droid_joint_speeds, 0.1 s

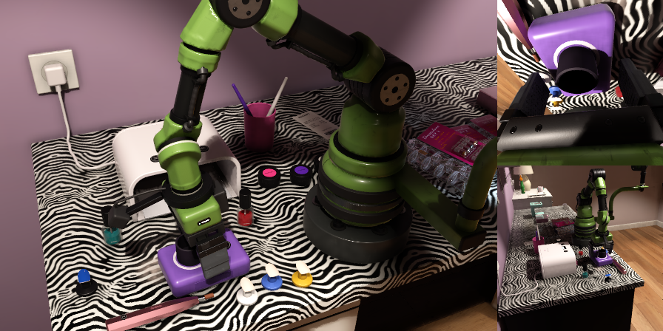R joints 0 51 112 -8 28 -9, 272 0 57, -14 -1 -99, 6 -100 0, 94. Camera 422 545 588, -31 -76 -57, -93 38 0

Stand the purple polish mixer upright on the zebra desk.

[0.00, 0.16, -0.04, 0.03, -0.14, 0.04, 0.00]
